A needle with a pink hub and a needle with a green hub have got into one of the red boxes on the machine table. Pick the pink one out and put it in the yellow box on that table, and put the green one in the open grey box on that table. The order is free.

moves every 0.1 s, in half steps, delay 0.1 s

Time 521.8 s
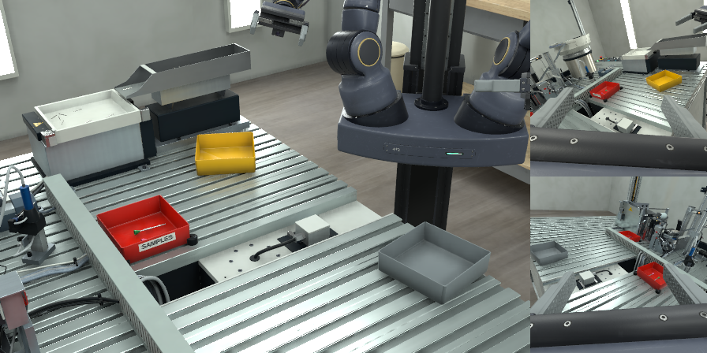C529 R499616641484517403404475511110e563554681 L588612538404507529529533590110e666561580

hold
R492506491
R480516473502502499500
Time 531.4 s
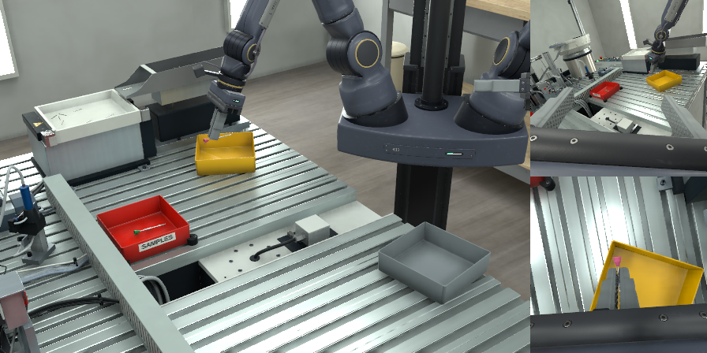C529 R458672620465592483459501591003e514552653 L588612538404507529529533590110e666561580

R515572534
R506562513e443532438
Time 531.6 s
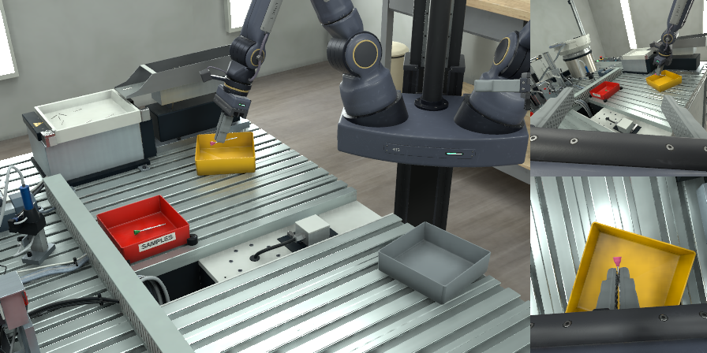C529 R461679627465592484459501591003e510554651 L588612538404507529529533590110e666561580

R501544504e458528446
R501528502e472520463
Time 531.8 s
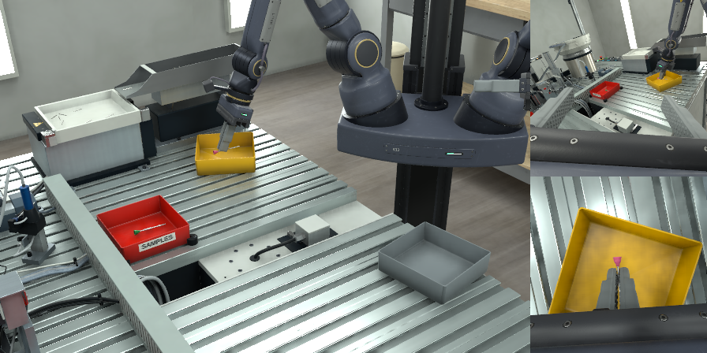C529 R461686629466593484459500591003e503557645 L588612538404507529529533590110e666561580

R500512503e487510485
Re495504494
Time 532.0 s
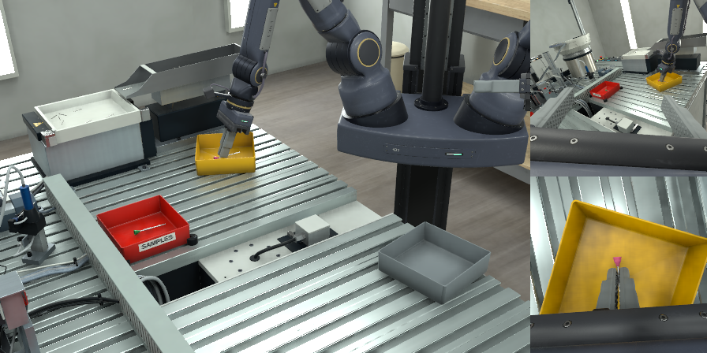C529 R461689628466593484459500591003e500560641 L588612538404507529529533590110e666561580

R501498502
hold
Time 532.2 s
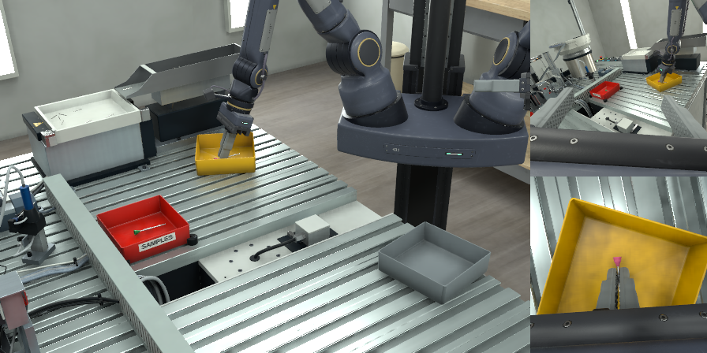C529 R461690629466593484459500591003e500560640 L588612538404507529529533590110e666561580

hold
R500502500
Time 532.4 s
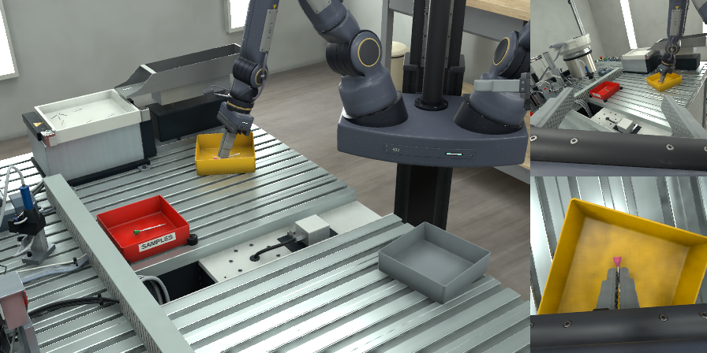C529 R461690629465593484459500591003e500560640 L588612538404507529529533590110e666561580

R500506500500500500523
hold
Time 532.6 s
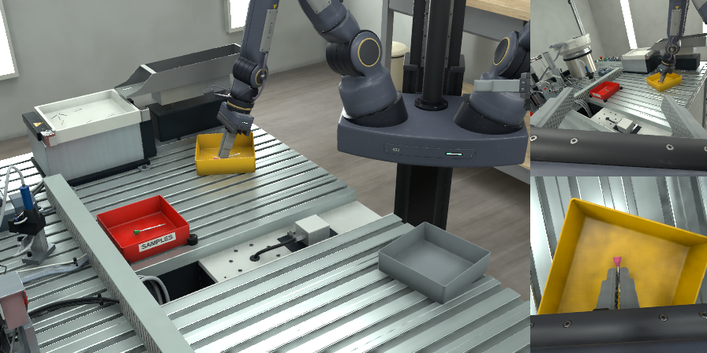C529 R461690629466593484459500591003e499561640 L588612538404507529529533590110e666561580

hold
hold
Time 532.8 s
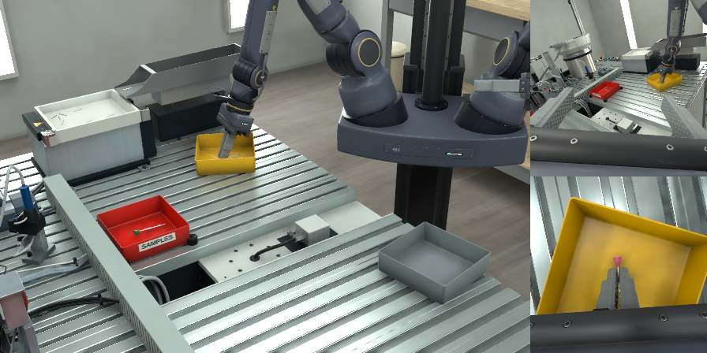C529 R461691628465593484459500591003e499561640 L588612538404507529529533590110e666561580

R501500502
hold
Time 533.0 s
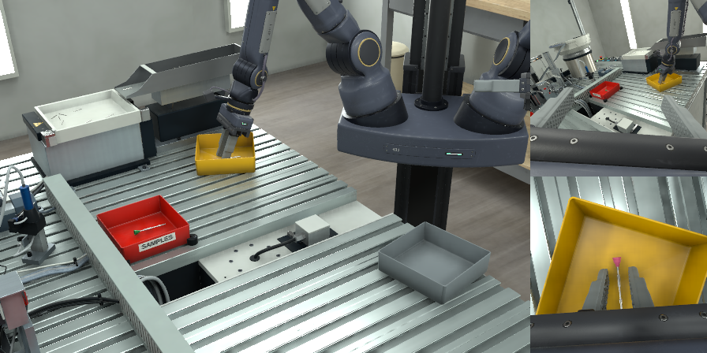C529 R461691628466593484459500591026e499561639 L588612538404507529529533590110e666561580

hold
hold
R500476500
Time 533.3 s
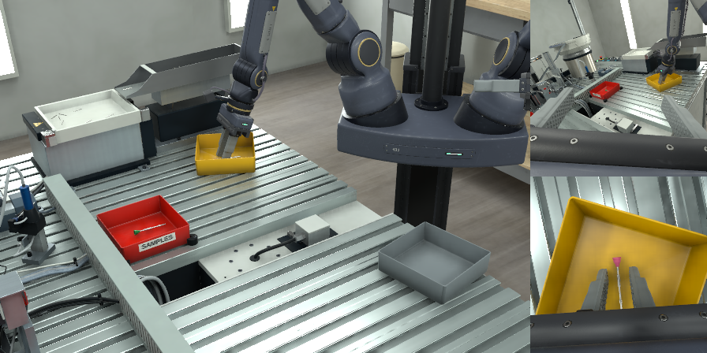C529 R461691629466593484459500591026e499561639 L588612538404507529529533590110e666561580

R497452497
R495426488
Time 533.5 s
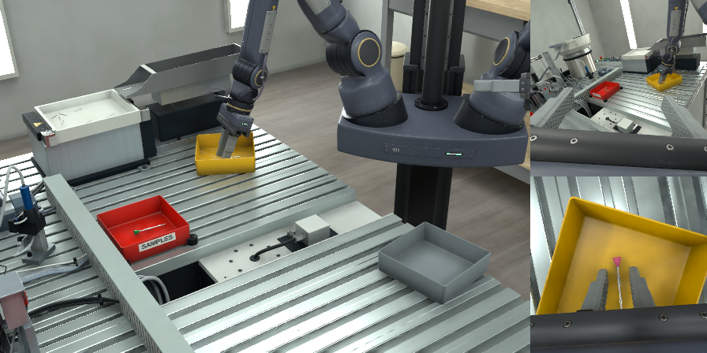C529 R461689628466593484459500591026e500560641 L588612538404507529529533590110e666561580

R494414477
R482424453500496503500
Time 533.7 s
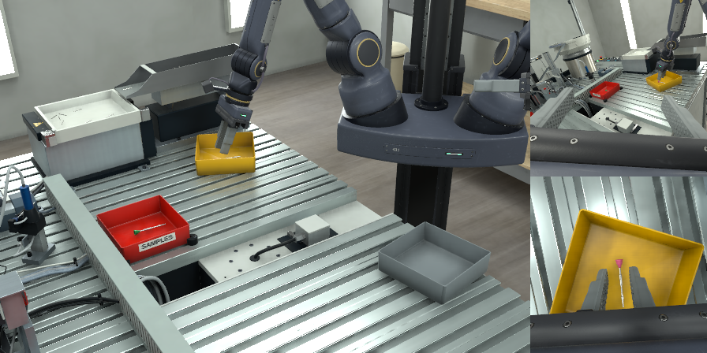C529 R461682627466593484459500591026e507556647 L588612538404507529529533590110e666561580

R470448426
R460474408498494501500
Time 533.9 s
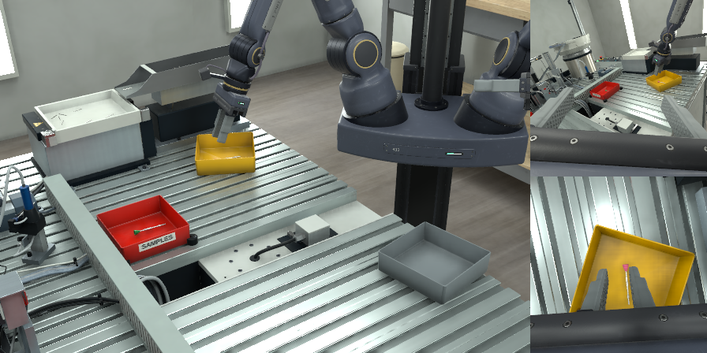C529 R458673621465592484458500591026e513553652 L589612539404507529529533590110e666561580

R455486402498494501500
R457494398497494503500
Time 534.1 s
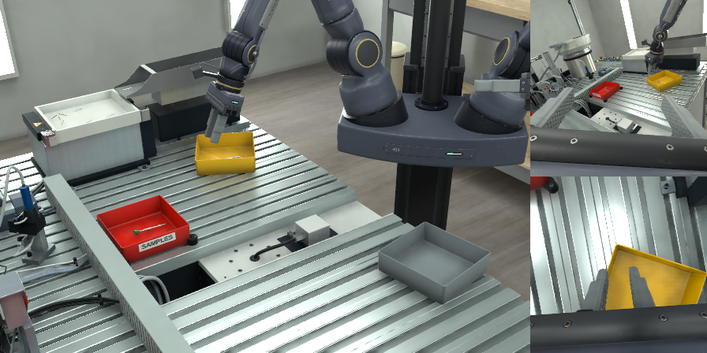C529 R455671613465592483457500590026e511553651 L588612538404507529529533590110e666561580

R460496393498496504500
R460496396498496504500
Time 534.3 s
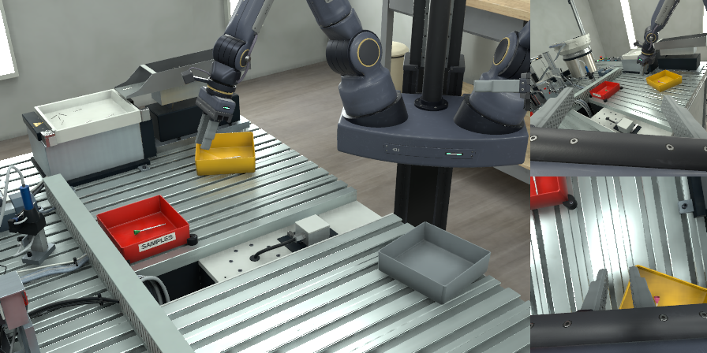C529 R450670603465592482455500589026e507555646 L588612538404507529529533590110e666561580

R457496395498494504500
R458500400497494503500
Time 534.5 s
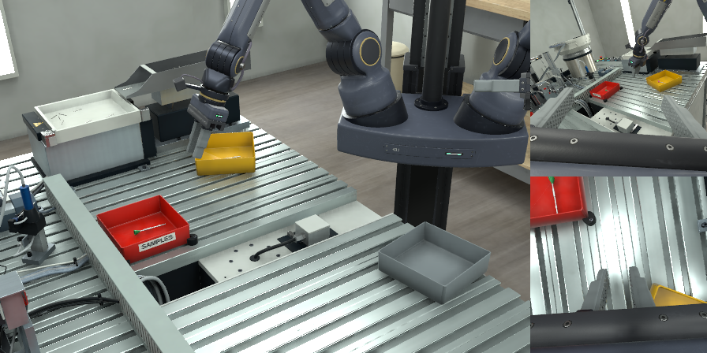C529 R445670589464591481453500588026e501560638 L588612538404507529529533590110e666561580

R461504397497494503500
R462508399498494504500
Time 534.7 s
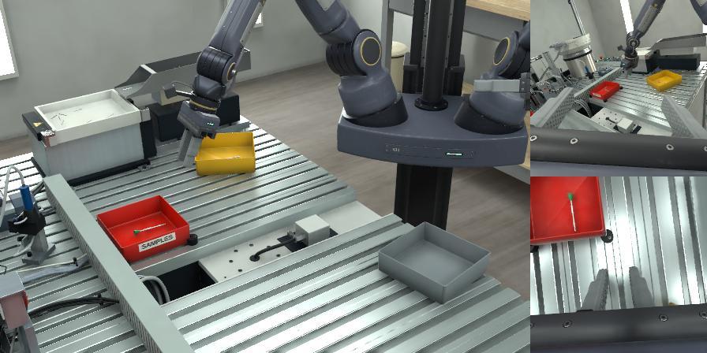C529 R441670578464591479451500587026e497564632 L588612538404507529529533590110e666561580

R461510397498494504500
R461512410
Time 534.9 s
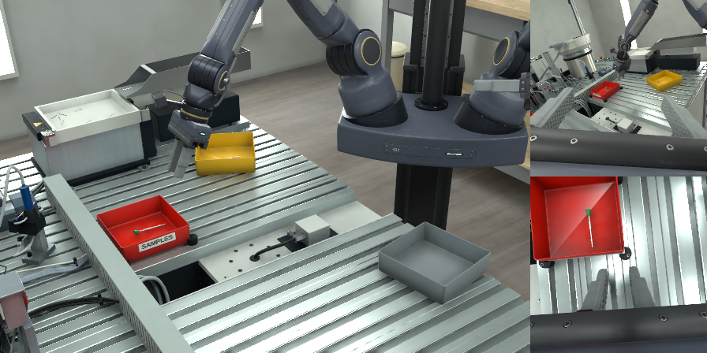C529 R437671567463590478449500586026e493569625 L588612538404507528529533590110e666561580

R463514424497498503500
R475516448
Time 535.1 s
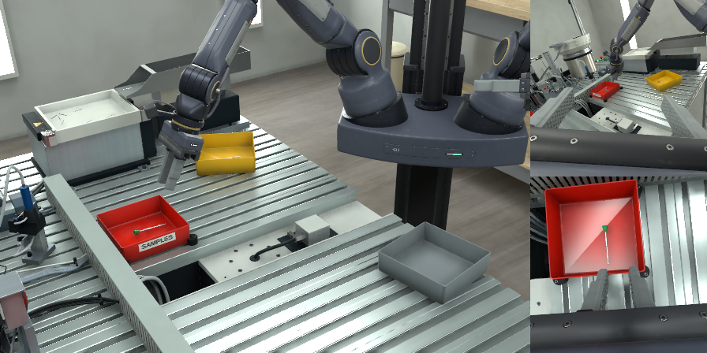C529 R433673559463590478449500586026e491572623 L588612538404507528529533590110e666561580

R486514470
R494506487
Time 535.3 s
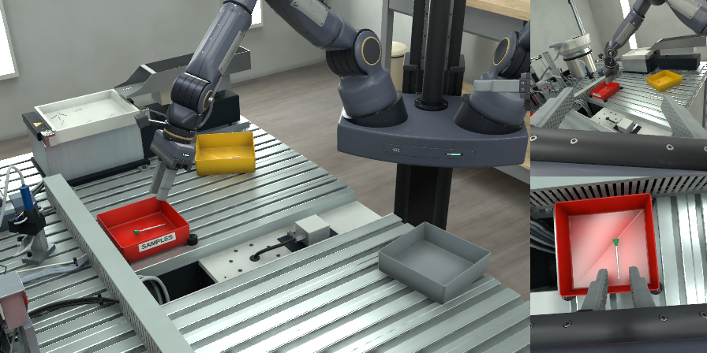C529 R430675552463590477448500586026e488577618 L588612538404507529529533590110e666561580

R499500498
hold
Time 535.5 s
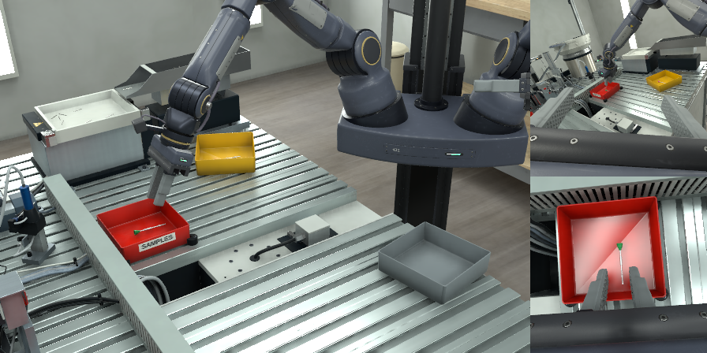C529 R429676551462590477448500586026e488578617 L588612538404507529529533590110e666561580

hold
R497512500500498500500
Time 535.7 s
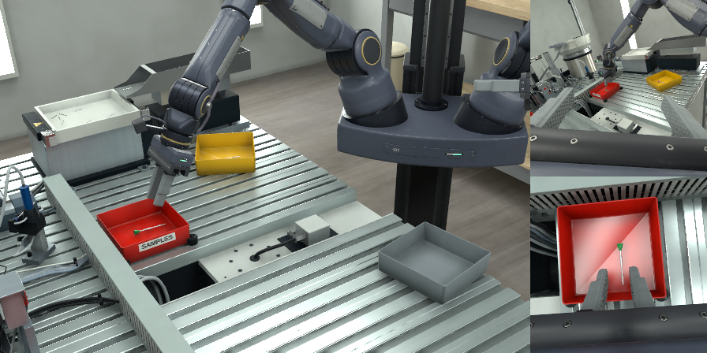C529 R429676551462590477448500586026e488578617 L588612538404507529529533590110e666561580

R492530496
R484548490500498500500
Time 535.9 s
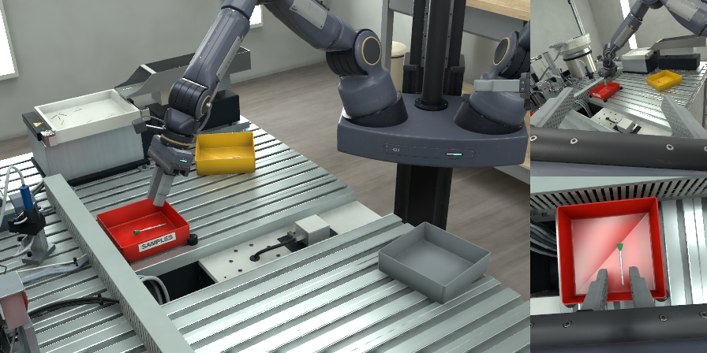C529 R429677551462590477448500585026e488578617 L588612538404507529529533590110e666561580

R478552487500498500500
R483548488
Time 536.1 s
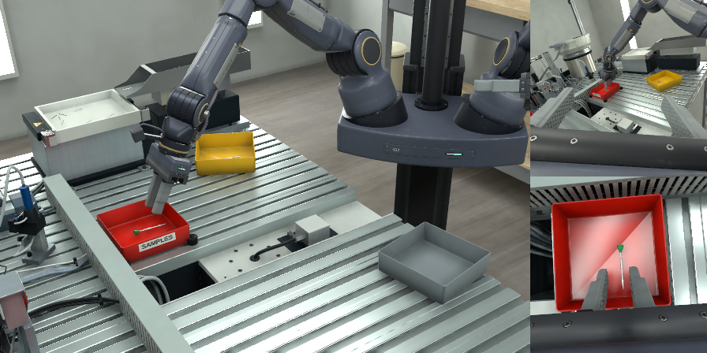C529 R427682550463590476447500585026e486582615 L588612538404507529529533590110e666561580

R488534492
R492522496
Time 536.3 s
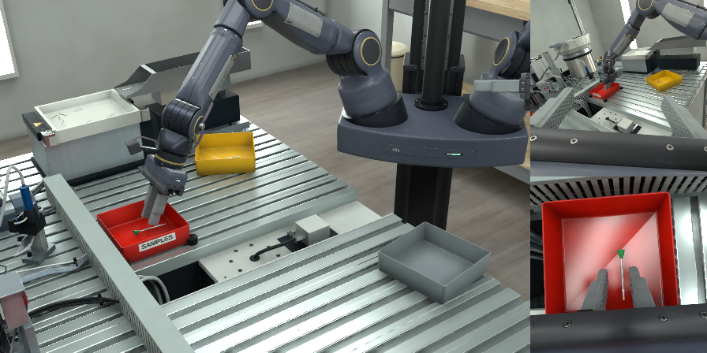C529 R425687549463590476447500585026e483587613 L588612538404507529529533590110e666561580

R493512498
R499506498
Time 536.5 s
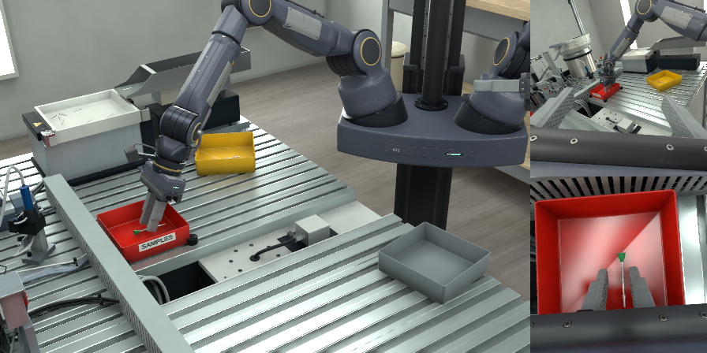C529 R424690548463590476447500585026e482589612 L588612538404507529529533590110e666561580

hold
hold
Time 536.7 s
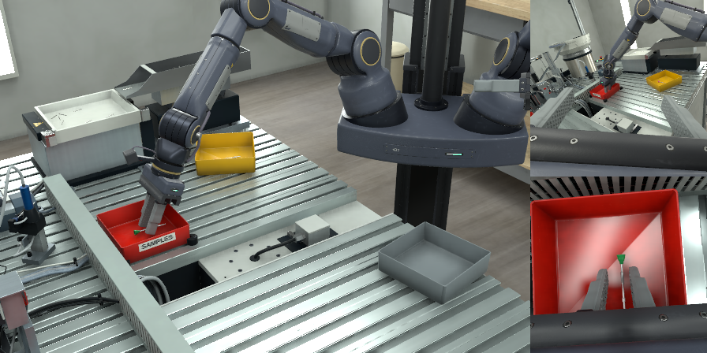C529 R424691548463590476447500585026e482590611 L588612538404507529529533590110e666561580

R501498502500500500474
hold
hold
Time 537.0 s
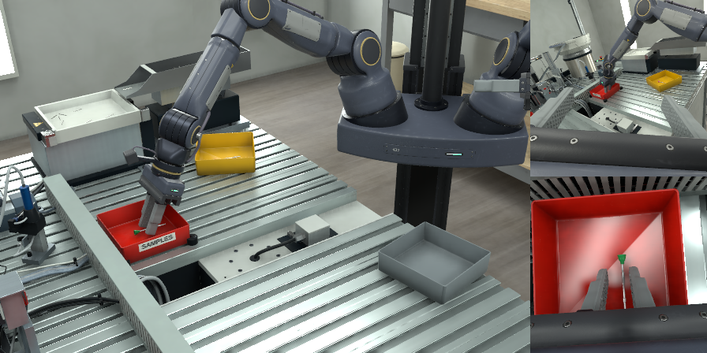C529 R424691547463590476447500585026e482590611 L588612538404507529529533590110e666561580

hold
hold
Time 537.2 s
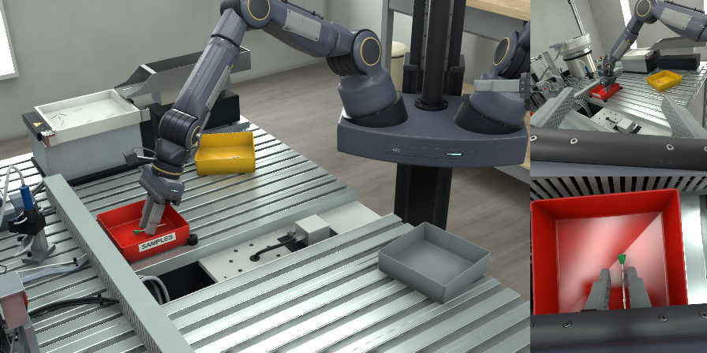C529 R424691547463590476447500585013e482590611 L588612538404507529529533590110e666561580

hold
hold
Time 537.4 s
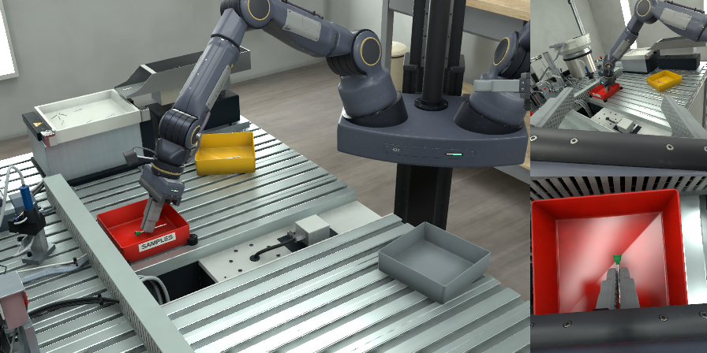C529 R424691547463590476447500585003e482590611 L588612538404507529529533590110e666561580

hold
R500478500
R500456497
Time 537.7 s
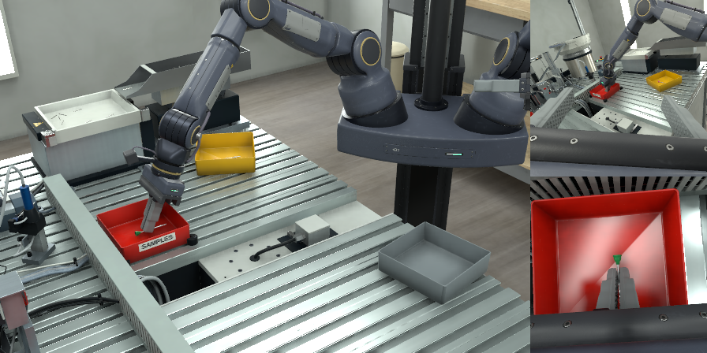C529 R424691547463590476447500585003e482590611 L588612538404507529529533590110e666561580

R502436496
R503434495
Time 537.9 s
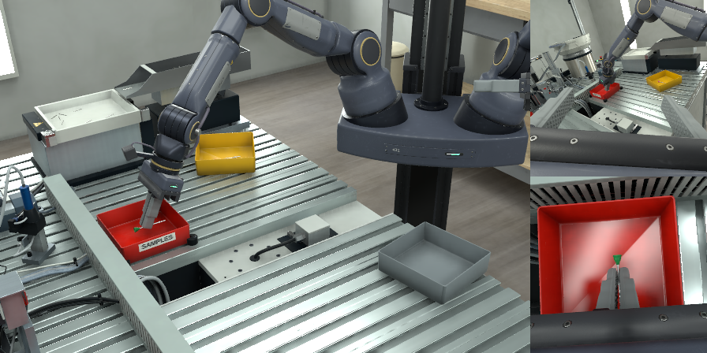C529 R423686547463590476447500585003e483587613 L588612538404507529529533590110e666561580

R502444496
R500462497
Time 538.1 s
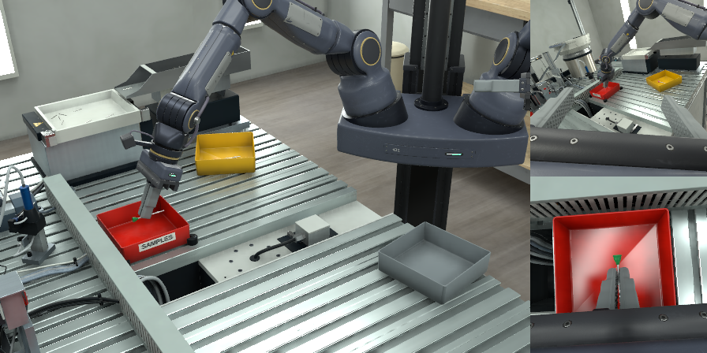C529 R424680547463590476447500585003e484585614 L588612538404507529529533590110e666561580

R502480499
R501492502
